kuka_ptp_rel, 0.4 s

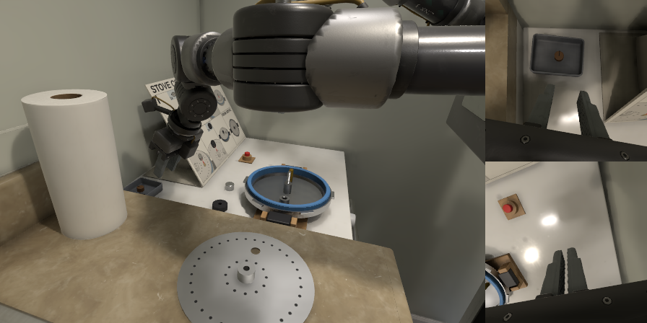R joints 120 -23 136 92 55 26 -156, 579 -257 161, 0 0 -100, 0 -100 0, 6. L joints 87 18 -94 63 -62 -17 124, 742 174 91, 47 -5 -88, -13 -99 -1, 32. Torso joints 750. Base. Camera 360 645 391, 33 -84 -43, -92 -38 4

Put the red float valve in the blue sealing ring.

R: PTP_REL {A1 -0.15, A2 0.09, A3 0.00, A4 -0.08, A5 -0.05, A6 -0.07, A7 -0.04}
R: GRIP(8.0)
L: PTP_REL {A1 0.20, A2 2.71, A3 1.27, A4 16.94, A5 -4.36, A6 -4.04, A7 7.95}
SET_torso({t1 0.9})
